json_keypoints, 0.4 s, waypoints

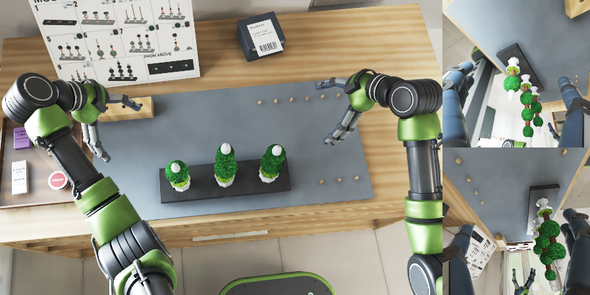R 595 -100 206, 0 50 -86, -100 1 0, 126, tips 0 -74 145, 12 73 146, -12 73 147. L 591 397 238, -21 -31 -93, 82 -57 0, 123, tips 0 71 146, 12 -68 147, -12 -70 147. Camera 230 193 1082, 33 -3 -94, -11 -99 -1
{"right": {"points": [595.0, -160.6, 309.6, 668.1, -100.5, 205.7, 522.0, -99.7, 206.1], "thumb": [0.0, -73.9, 145.4], "index": [11.5, 73.0, 146.3], "middle": [-11.5, 72.5, 146.5]}, "left": {"points": [617.1, 433.7, 348.9, 649.9, 356.1, 237.5, 533.0, 437.9, 237.6], "thumb": [0.0, 70.9, 146.0], "index": [11.5, -67.8, 147.2], "middle": [-11.5, -69.8, 147.0]}}

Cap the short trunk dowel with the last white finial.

{"right": {"points": [593.1, -161.1, 309.9, 666.9, -101.6, 206.5, 521.2, -100.0, 205.9], "thumb": [0.0, -73.0, 145.6], "index": [11.5, 72.9, 146.4], "middle": [-11.5, 72.9, 146.4]}, "left": {"points": [630.4, 452.0, 348.5, 661.2, 367.9, 240.2, 541.6, 451.8, 239.7], "thumb": [0.0, 74.4, 145.9], "index": [11.5, -72.6, 147.1], "middle": [-11.5, -72.3, 146.9]}}
